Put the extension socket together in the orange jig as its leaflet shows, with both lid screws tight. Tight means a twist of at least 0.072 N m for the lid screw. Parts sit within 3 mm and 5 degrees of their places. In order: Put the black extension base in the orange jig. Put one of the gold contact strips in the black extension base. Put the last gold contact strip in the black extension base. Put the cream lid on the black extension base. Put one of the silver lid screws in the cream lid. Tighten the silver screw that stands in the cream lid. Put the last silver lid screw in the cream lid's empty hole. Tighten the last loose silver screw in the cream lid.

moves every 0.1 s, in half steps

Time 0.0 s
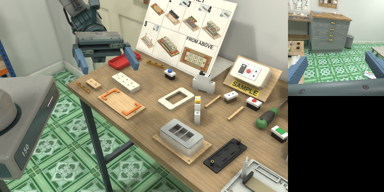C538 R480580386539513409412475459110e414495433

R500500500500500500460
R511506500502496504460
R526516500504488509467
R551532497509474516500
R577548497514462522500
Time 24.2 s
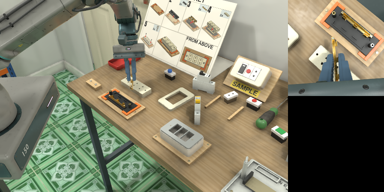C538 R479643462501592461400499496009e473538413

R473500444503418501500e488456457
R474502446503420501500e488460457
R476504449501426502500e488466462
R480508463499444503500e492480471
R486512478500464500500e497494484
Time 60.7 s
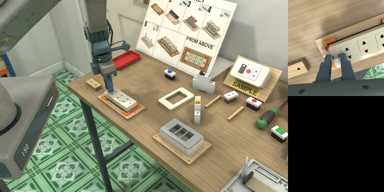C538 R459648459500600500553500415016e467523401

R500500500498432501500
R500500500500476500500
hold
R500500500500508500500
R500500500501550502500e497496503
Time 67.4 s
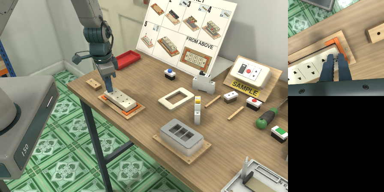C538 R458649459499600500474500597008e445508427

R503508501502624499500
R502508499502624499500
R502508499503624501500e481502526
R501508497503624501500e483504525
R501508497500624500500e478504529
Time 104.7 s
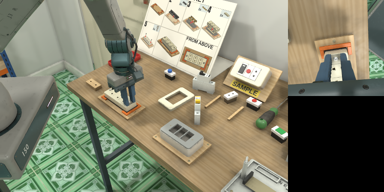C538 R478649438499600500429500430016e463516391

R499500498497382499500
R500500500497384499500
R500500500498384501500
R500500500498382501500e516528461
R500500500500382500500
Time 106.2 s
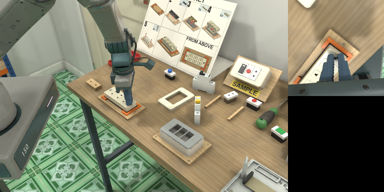C538 R478648438500600500481500402008e466521383

R500502500503618501500
R500502500500618500500
R500502500500618500500
R500502500502618499500e483482536
R500502500502618499500
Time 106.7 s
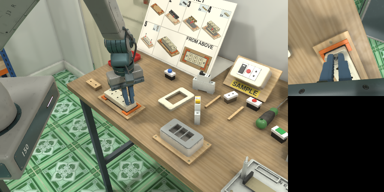C538 R478649438500600500403500474008e462515393

R500502500503618501500
R500502500503618501500
R500502500501616502500
R500502500501616502500
R500502500502618499500
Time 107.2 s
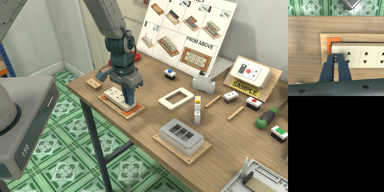C538 R478649438500600500434500575008e456510404

R500502500502618499500
R500502500503618501500
R500502500503618501500
R501502502503618501500
R501502502501616502500
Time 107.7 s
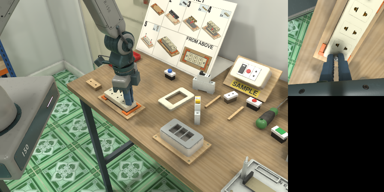C538 R478649438500600500539500592008e451508415

R501502502503616501500
R500502500502618499500
R500502500502618499500
R501502502503616501500e487502530
R501502502503616501500
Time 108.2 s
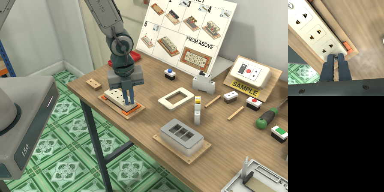C538 R478649438500600500600500506008e446508424

R501502502500618500500e486504532
R501502502500618500500
R501502502503608501500
R501502502502568499500
hold
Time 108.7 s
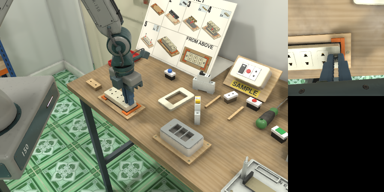C538 R478649438500600500569500427008e442509432

R501502502500502500500
hold
R501502502500492500515
R501502502500454500509
R500502500500414500500
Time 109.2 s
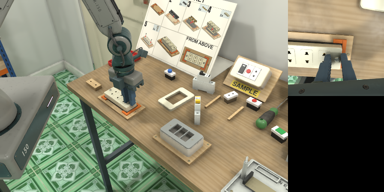C538 R478649438500600500584500445017e443509431

R499500498499398498500
R499500498497394499500
R500500500498394501500
R502500499500396500500
R501498497500396500500
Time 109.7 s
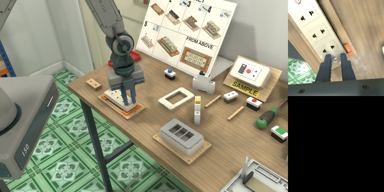C538 R479649438500600500592500540017e447508423

R499498498497396499500
R500500500497396499500
R498500501500396500500
R500500500500398500500e518502462
R500500500498398501500
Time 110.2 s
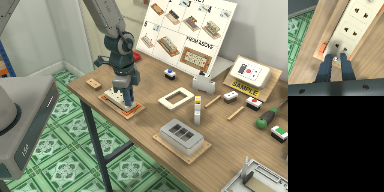C538 R478649438500600500516500599017e451508415

R500502500497396499500
R499504498497396499500
R499504498498396501500
R502504499498404501483
R499504498498440501500
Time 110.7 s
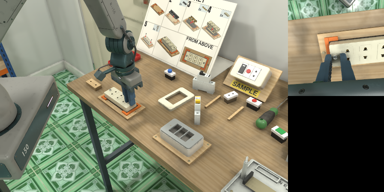C538 R479649439500600500431500572008e455510406

hold
R498504496
hold
R498504496500502500500
hold
hold
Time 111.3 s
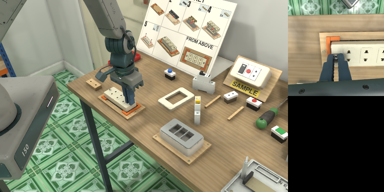C538 R479649439500600501428500569007e456510405

R498506496500552500500
R497508497501602502500
R497508497501620502500e488498538
R497508499501620502500
R496508500501622502500
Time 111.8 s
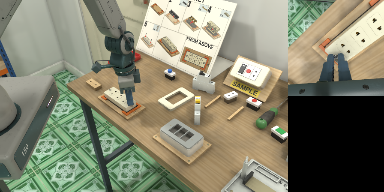C538 R479649438501600500499500600007e452509413

R496508502503622501500
R496508502503622501500
R497508503503622501500
R498508505503622501500
R500508504502620499500
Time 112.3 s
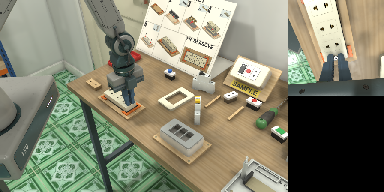C538 R478649438500600499590501544008e447508422

R502508504502608499500
R502508504502592499500
R502508504502580499500
R502508504502572499500e497506514
R501506502502562499500
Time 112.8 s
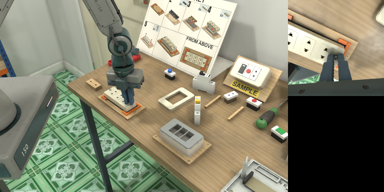C538 R478649438500600500594500465008e444508429

R501502502502550499500
R501502502500530500500
R501502502500512500500
hold
hold
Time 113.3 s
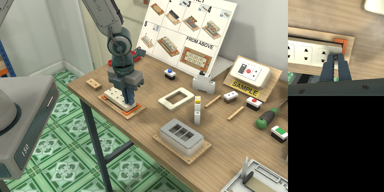C538 R478649438500600500583500445007e443509430

R500502500500514500500
R500502500500524500500
R500502500500518500500
hold
hold
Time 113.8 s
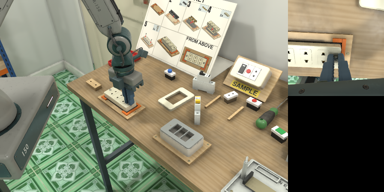C538 R478649438500600500577500436008e442509431

R500502500500514500500
R500502500500524500500
R501502502500518500500
hold
R501502502502504499500
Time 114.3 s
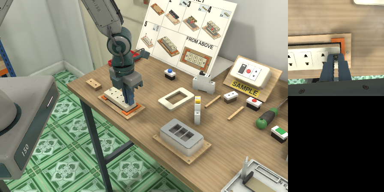C538 R478649438500600499570500429007e442509433

hold
hold
R500500500500500500500
hold
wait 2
R500500500500500500515
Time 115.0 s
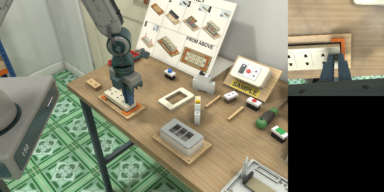C538 R478649438500600500570500429010e442509432

R500500500500500500512
hold
hold
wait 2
R500500500500462500497
R500500500499418498500
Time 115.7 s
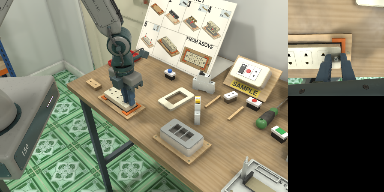C538 R478649438500600500578500437016e442509431

R502500499499402498500
R500500500498400501500
R501500502498400501500
R500498500499400498500
R500498500499400498500
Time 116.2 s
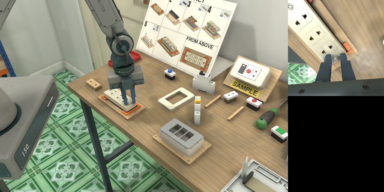C538 R478649438500600500596500527016e446508424

R500500500498402501500
R500502500498402501500
R499504498500400500500e522504464
R499504498500400500500
R501502497497408499484
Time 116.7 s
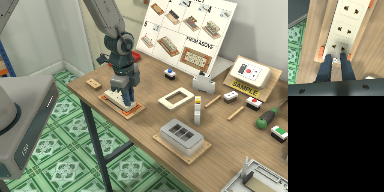C538 R478649438500600500534500594016e451508416

R504502498497444499500
R502502499500482500500
hold
hold
hold
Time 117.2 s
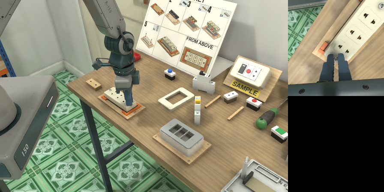C538 R478649438500600500509500600008e452508414

R501506502502550499500
R501508502502600499500
R501508502503620501500
R501508502503624501500
R501508502502624499500
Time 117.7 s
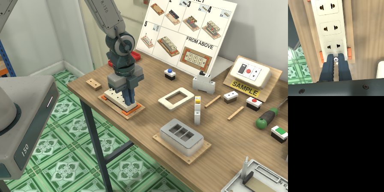C538 R478649438499600500584501554008e449508420

R500508500502620499500e488506532
R499508503502608499500e491506526
R499508503502594499500
R500508504502582499500
R500508504502572499500
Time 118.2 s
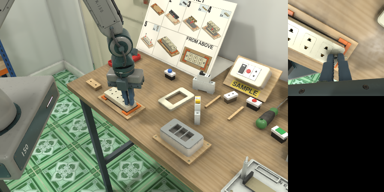C538 R478649437500600500596500471008e445508427

R501506506502562499500
R502502506502552499500
R502502506502532499500
hold
hold
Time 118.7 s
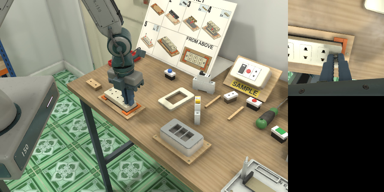C538 R478649438500600500583500445008e443509431

R500500500500500500500
hold
hold
hold
R501500502500502500515
R501500502500500500512
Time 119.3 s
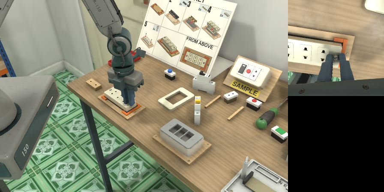C538 R478649438499600499584500445023e443509431

R500500500500500500500
hold
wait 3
R501498502502502499500
R501492502502504499500
R498480501503502497500
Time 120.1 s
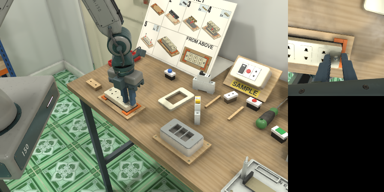C538 R478648438500600500583500444020e442508430

R493468499508500494530
R485452496519500488500
R479442492525500483500
R481446491523500483500
R484458494519500488500
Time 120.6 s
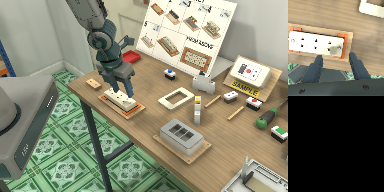C538 R475636437511598517583500444050e437496410

R487466495515500489500
R486468493515500489500
R488470492515498489500
R491474495512500493500
R496486500507500497500
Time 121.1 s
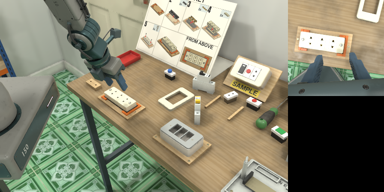C538 R471627435521593530582500443050e434492388

hold
R500502500500500500500
hold
hold
hold
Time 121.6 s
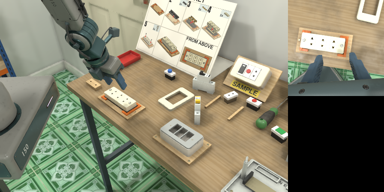C538 R471626436521593531583500444050e434492387

hold
hold
hold
hold
hold
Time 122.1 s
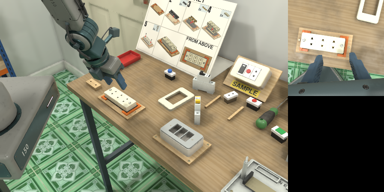C538 R471627436521593531583500444050e434492387

hold
hold
hold
hold
hold
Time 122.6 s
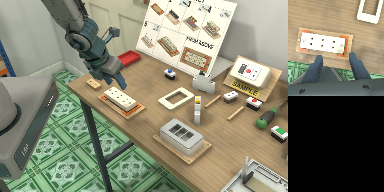C538 R471627436521593531583500444050e434492387

done
